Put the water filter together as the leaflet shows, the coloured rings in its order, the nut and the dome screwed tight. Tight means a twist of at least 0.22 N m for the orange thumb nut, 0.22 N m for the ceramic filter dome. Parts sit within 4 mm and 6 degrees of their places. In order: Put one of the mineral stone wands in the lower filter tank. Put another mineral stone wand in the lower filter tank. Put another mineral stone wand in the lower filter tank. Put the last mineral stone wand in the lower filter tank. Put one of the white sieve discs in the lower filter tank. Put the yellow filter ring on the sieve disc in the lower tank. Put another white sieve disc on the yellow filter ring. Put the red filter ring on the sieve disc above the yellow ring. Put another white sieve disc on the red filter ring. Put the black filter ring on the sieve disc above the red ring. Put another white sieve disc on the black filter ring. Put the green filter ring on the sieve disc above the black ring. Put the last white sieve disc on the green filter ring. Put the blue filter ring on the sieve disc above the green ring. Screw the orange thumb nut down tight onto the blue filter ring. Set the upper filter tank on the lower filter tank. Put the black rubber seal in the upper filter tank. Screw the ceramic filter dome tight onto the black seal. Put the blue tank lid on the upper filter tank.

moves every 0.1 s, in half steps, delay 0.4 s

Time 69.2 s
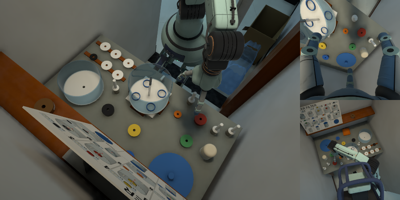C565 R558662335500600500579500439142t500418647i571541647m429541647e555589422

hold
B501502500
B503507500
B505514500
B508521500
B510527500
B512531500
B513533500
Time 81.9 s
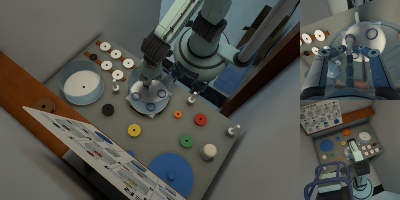C565 R516692369497598519514519403020t500480647i515509646m485508646e569584409

hold
R500496500
R499478502
R499458502
R502438501i501500500
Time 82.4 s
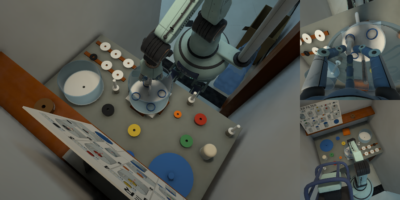C565 R516692369497598519514519403020t500480647i515509646m485509646e569584409

R503428499i502501500m499501500
R512436496498502499500t500499500m498501500
R526454493t500497500i504502501m496503501
R552476485496502500500
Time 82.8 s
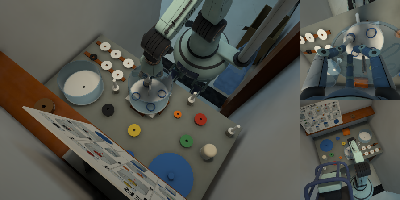C565 R516684369497598518514519403020t500480647i515509646m485509646e572583413

R573492477491504499500t500495500i505503500m495503500
R588506473489506498500m496502500
R595516470488506497500t500496500i504502500m496502500
R594524467488504497500
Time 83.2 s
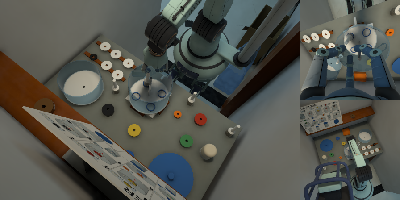C565 R522674367497599516513517402027t500478647i518510647m482511646e577582418

R595528465488504497500i502501500
R592534466489506495500
R591538467490506496500
R582542471492504497500
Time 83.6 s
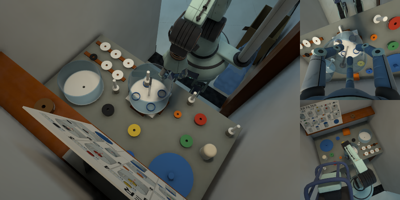C565 R541676360498600508509509401036t500474647i522513647m477513646e579581427

R570544475492502497500
R547542482
R527532491
R511520497
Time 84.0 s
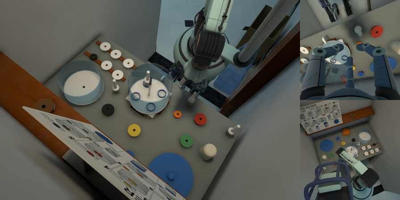C565 R560684353499600502506502400038t500473647i524513646m477513647e575581428

R503508499
hold
hold
hold
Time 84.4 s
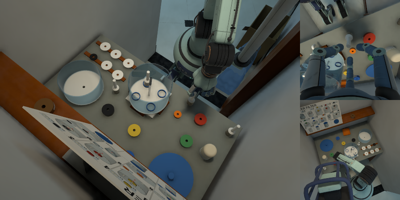C565 R567691351499600500505500400038t500473647i524513646m477513647e574582424

R496518507
R494534513t500504500i496498500m503498500
R496538510t500503499i496498499m504498499
R501532503t500503500i497498500m503498500
R500520500t500503499i496498499m504498499
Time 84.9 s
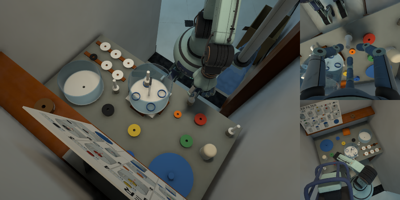C565 R567691351500600500505500400038t500473647i524513646m477513647e574582423

Rt500499500i501501500m499500500
R500500500t500503499i496498498m504498498
Rt500503501i497499501m503498501
Ri498499501m503499501
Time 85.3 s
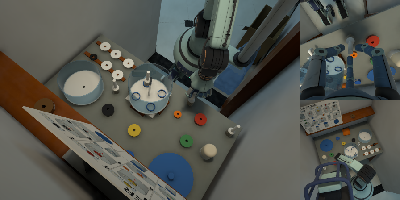C565 R566699352500600500505500400031t500476646i520511646m480512646e573582420

Rt500503501i498499501m502499501
Rt500505500i497498500m504498500
Rt500505500i496497500m504497500
Rt500505500i496498500m504498500
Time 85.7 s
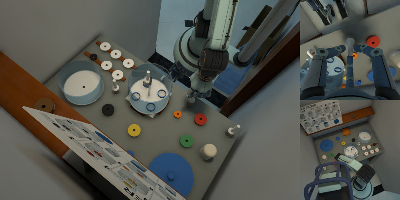C565 R566699352500600500505500400024t500480647i517510646m483510646e573582420

Rt500505500i496498500m504497500
Rt500505500i496498500m504498500
Rt500503500i498499500m505497500
Rt500503498i496497497m504498497
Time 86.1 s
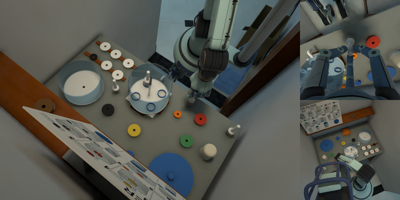C565 R566699352500600500505500400015t500485647i514508646m487508647e573582420

Rt500507496i491494494m509495494
Rt500509495i489493493m510494493
Rt500507497i492495496m508495496
Rm508496496
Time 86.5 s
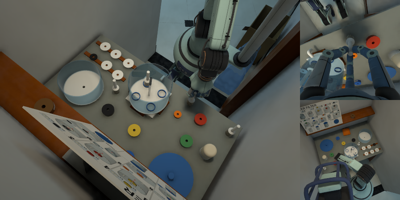C565 R566699352500600500505500400011t500487647i513507647m489506648e573582420

Rt500507497i492495496
Rt500507496i491495495m509495495
hold
R500496500i490495495
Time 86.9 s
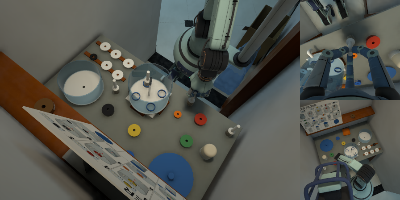C565 R566699352500600500505500400009t500488647i512507646m489506646e573582420

R497476501501498498500
R492454502499494497500i490494495
R478430505500488496500t500507496m510494494
R464410508501482494500t500508496i489493494m511494494
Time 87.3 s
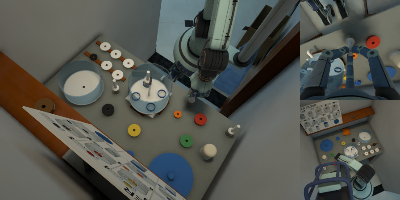C565 R566699352500600500505500400009t500488646i512507646m489506646e573582420

R453402508500476493500i488493493m512494493
R445404508501470491500
R438408508501468491500m511495494
R431414509499468490500
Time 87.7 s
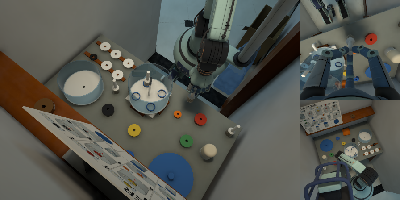C565 R562685353503600500514500401009t500489646i512507646m489505646e576581428

R423426510499466490500
R420444511499468490500
R415470511499470490500
R417498512500474493500
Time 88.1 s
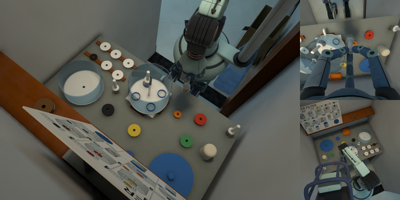C565 R549664355510599500536497407009t500489646i512507646m490505646e581581430

R436530512499480494500
R459554509499484497500m512496494
R480574506500492500500
R493586503
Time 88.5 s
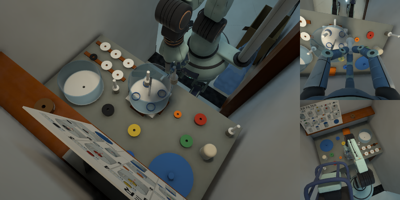C565 R532657358518598502555492417009t500489646i512507646m490505646e579581420

R499590502
R502582501
R502564501
R500542500
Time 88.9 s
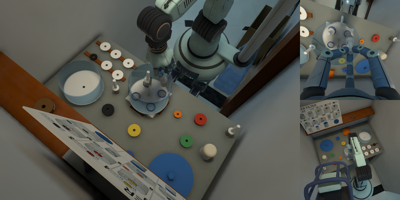C565 R527672359519598503561490421009t500489646i512507646m490506646e574582414

R500522500i487492492m512496494
R500508500
hold
hold
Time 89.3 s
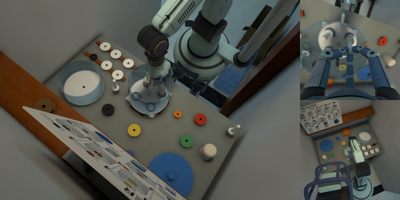C565 R527686359519598503560491421009t500489646i512507646m490506646e570584411

hold
R501502498
R500506496
R500510496
R500512496
R501512498
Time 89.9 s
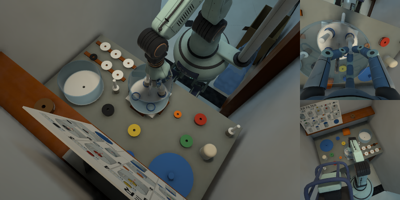C565 R527688359519598503560491421009t500489646i512507646m490506646e570584410

R500510500
R500510500
R500510500
R500500500
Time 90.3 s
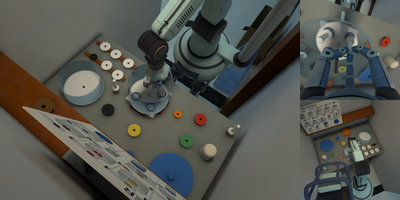C565 R527690358519598503560491421009t500489646i512507646m490506646e568584409

hold
R500500500t501507497i486493492m512497494
hold
hold
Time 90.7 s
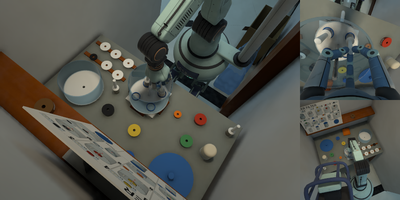C565 R527691359519598503560491421008t500489646i512507646m490506646e568584409

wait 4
Rt500503498i493497496m506498497
Rt500500499i499500500m501500500
Rt500498500i502501500m498501500
Rt500496500i503502500m496502500
Rt500493501i505503500m494503500
hold
hold
hold
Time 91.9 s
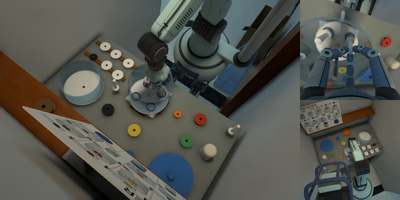C565 R527691359519598503560491421013t500487646i515508646m488507646e568584409

Rt500499500
R500498500
hold
hold
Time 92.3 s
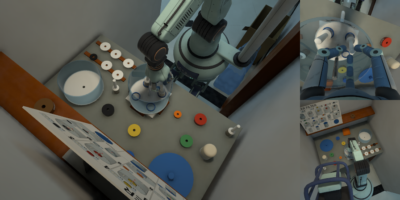C565 R527691359519598503560491421024t500481647i519511647m483510646e568584409

hold
R500480500
R500458500
R500438500i499499500
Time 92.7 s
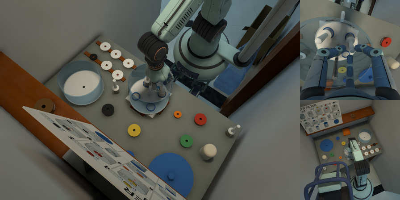C565 R527691359519598503560491421025t500480647i519511647m483510646e568584409

R497430501t500499500i499500500m499501500
R484436499502510501500
R469452500502520504500t500497500i501501500m497502500
R455470500506528506500t500498500m498501500
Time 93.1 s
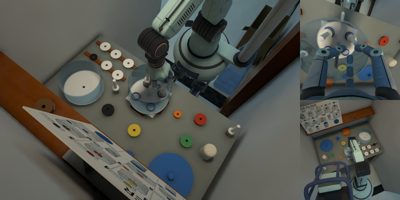C565 R527683358519598503560491421025t500480647i519511647m483510646e571583412

R444484503506532506500t500497500i503501500m497502500
R441496503505534508500
R442504506504536509500t500497500i503502500m497502500
R443508509502534508500
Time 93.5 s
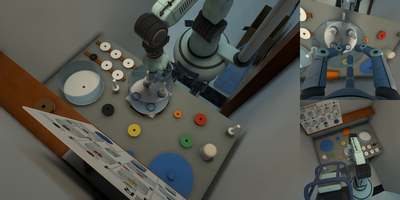C565 R521672359516599502550494414028t500478647i519511647m481511646e572583413

R443510509503534507500t500497500i502502500m498501500
R440514509502534508500i502501500
R441516508502534508500t500499500
R443518509502534508500
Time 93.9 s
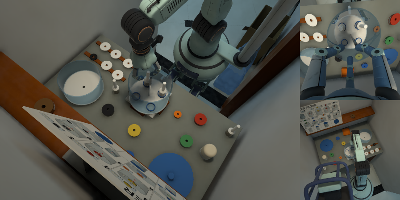C565 R508672360512599501526498404034t500475647i522513647m478513646e567584409

R440522509502534508500
R440528509502534508500
R440536509499534509500
R444548510500528507500
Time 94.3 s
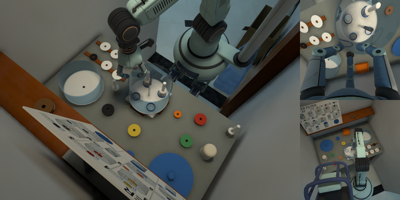C565 R495675362507600500500500400037t500473647i523514647m477513646e561586406

R451554510500522504500
R468548506500512504500
R483536504
R497518501
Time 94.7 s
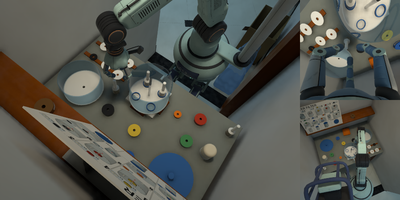C565 R482683364502600500477500403038t500473647i523514647m477513646e553590402

hold
R500502500500500500500
hold
hold
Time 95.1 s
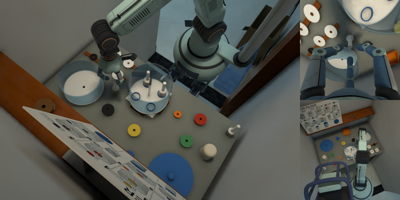C565 R477691365500600500471500404038t500473647i523514647m477513646e548592400

hold
R498518499
R498534499t500504500i497498500m503498500
R498538499t500504499i496497499m504498499
R500530500t500503500i497498500m502498500
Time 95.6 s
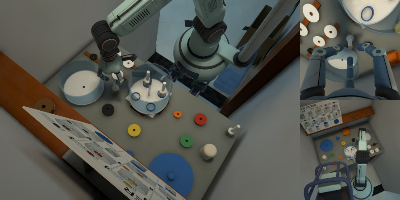C565 R477691365500600500471500404038t500473647i523514647m477513646e548592400

R500516500t500503499i496498499m503498499
R500504500t500499500i500501500m499500500
Rt500503499i495498498m504498499
Rt500503501i497498501m503499501
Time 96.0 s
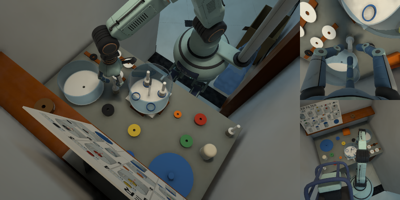C565 R477698365500600500471500404031t500476646i521512646m480512646e545594399

hold
Rt500503501i498498501m503498501
Rt500505500i496497500m504497500
Rt500506500i495497500m504497500
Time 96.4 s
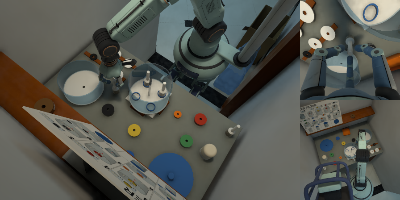C565 R477699365500600500471500404027t500478646i518511645m482511646e545594399

Rt500505500i495498500m505497500
Rt500505500i495497500m504497500
Rt500501500i499500500m505497500
Rt500502499i497498499m502499499
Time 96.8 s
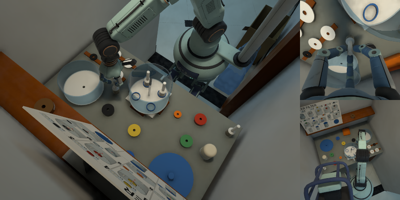C565 R477699365500600500471500404018t500483647i514508647m485508647e545594399

Rt500506497i492495495m507496496
Rt500508496i489494494m509495495
Ri490494494m509495495
hold
R501488498
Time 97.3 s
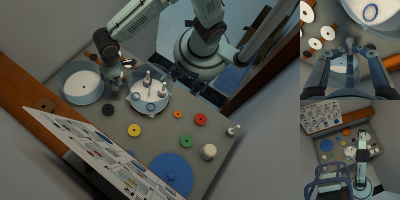C565 R477699365500600500471500404010t500486647i512507647m489506647e545594399

R502468497500502500500
R504444490498508499500
R506420483496514500500
R513406475494518499500
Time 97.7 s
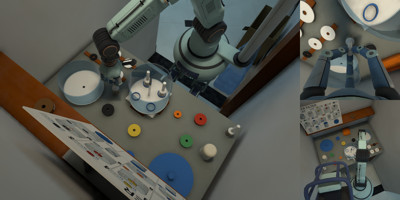C565 R477698365500600500471500404009t500487647i511507647m489506647e545594399

R519402469494522499500t500509496i489493494m510495494
R521404466492526497500t500510495i488493493m511494493
R527406465490528496500i487492493m512494493
R535418467492528495500
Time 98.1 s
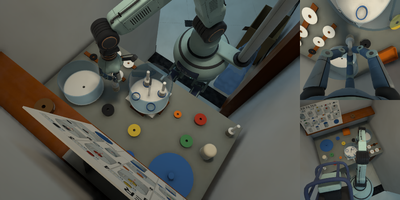C565 R479682361500600497463497407009t500487647i511507647m489506647e551591402

R546434472492528495500
R564458477492528495500
R585480480492528495500
R598500483492526495500
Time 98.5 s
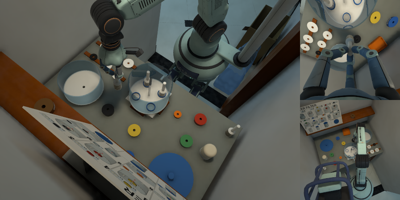C565 R485662353501600491444493417009t500487646i511506647m490506646e558588404

R602520488493524493500
R590536492494518494500
R567544495496512495500
R544556494
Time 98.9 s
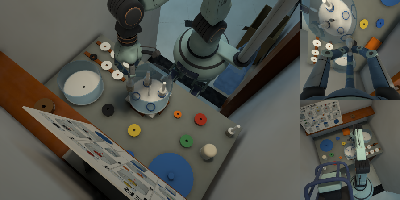C565 R502657349501599485428490431009t500487646i511506647m490506646e569584411

R521568497498502499500
R507578500
R502582501
R500570500
